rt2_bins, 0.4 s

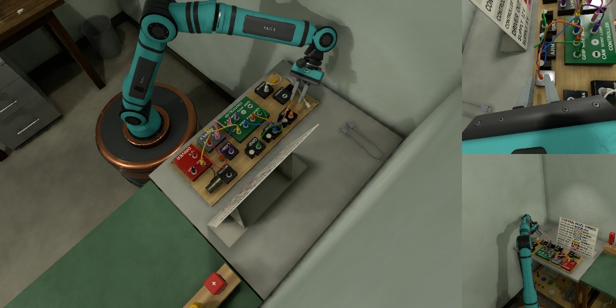R 608 539 105, 29 -60 -75, -90 -43 -1, 21. Camera 1059 23 1019, -39 18 -90, 55 84 -7

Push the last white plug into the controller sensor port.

0 129 129 137 150 110 109 197
